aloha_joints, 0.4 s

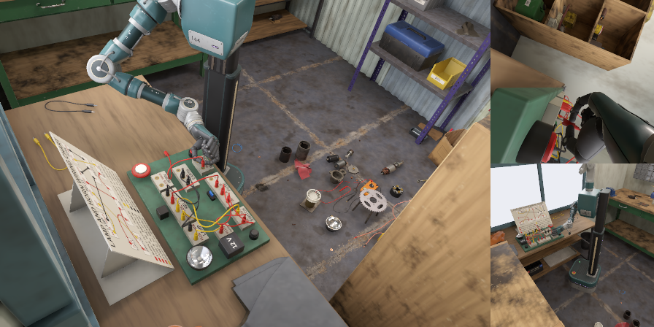R joints 46 23 -109 113 -49 -48 21, 377 179 855, 92 27 -29, -26 96 9, 0, tips 20 35 107, 22 55 108, 7 45 63, -10 43 56, -22 42 50. Torso joints 724. Base. Camera 1112 546 1791, -64 -19 -74, -43 89 14
[0.798, 0.398, -1.895, 1.968, -0.860, -0.837, 0.361, 0.00, 0.020, 0.035, 0.107, 0.022, 0.055, 0.108, 0.007, 0.045, 0.063, -0.010, 0.043, 0.056, -0.022, 0.042, 0.050, 0.724, 0.000, 0.000, 0.000]

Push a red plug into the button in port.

[0.795, 0.399, -1.895, 1.962, -0.868, -0.833, 0.366, 0.00, 0.022, 0.044, 0.102, 0.021, 0.047, 0.103, 0.007, 0.044, 0.063, -0.011, 0.043, 0.056, -0.022, 0.042, 0.050, 0.724, 0.000, 0.000, 0.001]
